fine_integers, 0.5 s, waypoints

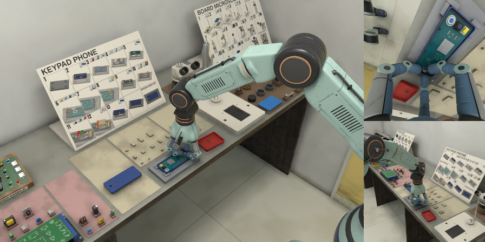R 553 -9 18, 1 -4 -100, 94 -33 2, 16, tips 0 -16 132, 14 8 133, -14 8 133. Camera 159 778 866, 36 -69 -63, -89 -46 0
55312,-884,1850,25335,17978,-236,1577,0,-1565,13219,1393,804,13291,-1359,828,13290

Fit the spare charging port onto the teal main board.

55461,-821,1861,25334,17978,-233,1271,0,-1280,13318,1015,563,13297,-1039,573,13287
